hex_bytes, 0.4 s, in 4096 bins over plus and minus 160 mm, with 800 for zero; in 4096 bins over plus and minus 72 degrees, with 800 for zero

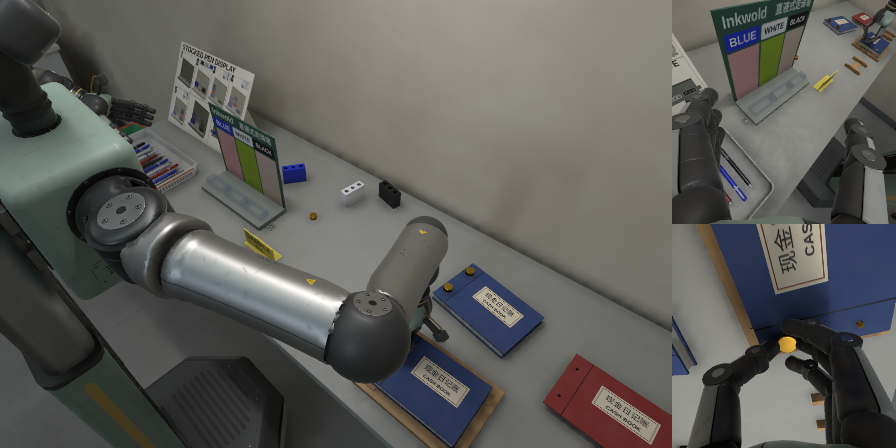R 124 844 494, 0 100 0, -79 -1 -62, 15, tips 0 -14 142, 23 7 143, 0 20 147, -23 7 143. L -569 638 1034, 85 51 -10, -3 -13 -99, 126, tips 0 76 145, 23 -74 147, 0 -74 147, -23 -74 147. Base. Camera 900, -3 71 71, 100 4 0

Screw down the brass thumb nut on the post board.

7F88077FB8057F6D97FF38007B983180080C8118007E57F5800815810800800800800800800000800800800800800800800800800800800800800800800
